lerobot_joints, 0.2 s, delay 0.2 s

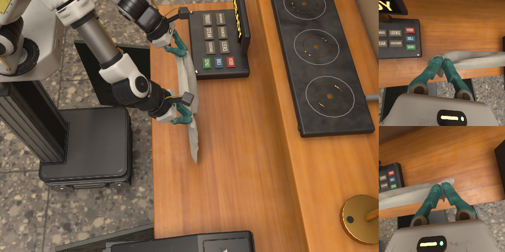R joints 4 30 -31 112 85 32 80, 511 -380 1164, 62 0 -78, 0 -100 0, 2. L joints -63 42 -27 91 -8 17 39, 511 -168 1165, 60 -16 -78, -27 -96 0, 1. Torso joints 851. Camera 492 -832 2013, 3 45 -89, 100 -7 0
{"right_j1.pos": 4.0, "right_j2.pos": 30.1, "right_j3.pos": -31.5, "right_j4.pos": 112.1, "right_j5.pos": 85.0, "right_j6.pos": 31.8, "right_j7.pos": 79.9, "right_grip.pos": 2, "left_j1.pos": -63.2, "left_j2.pos": 41.5, "left_j3.pos": -26.7, "left_j4.pos": 91.3, "left_j5.pos": -8.1, "left_j6.pos": 16.9, "left_j7.pos": 39.5, "left_grip.pos": 2, "t1.pos": 850.9}

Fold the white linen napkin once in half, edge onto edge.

{"right_j1.pos": 6.6, "right_j2.pos": 44.6, "right_j3.pos": -26.4, "right_j4.pos": 100.0, "right_j5.pos": 102.3, "right_j6.pos": 31.8, "right_j7.pos": 69.4, "right_grip.pos": 6, "left_j1.pos": -53.9, "left_j2.pos": 54.3, "left_j3.pos": -22.8, "left_j4.pos": 80.0, "left_j5.pos": -7.9, "left_j6.pos": 8.4, "left_j7.pos": 36.3, "left_grip.pos": 0, "t1.pos": 849.9}
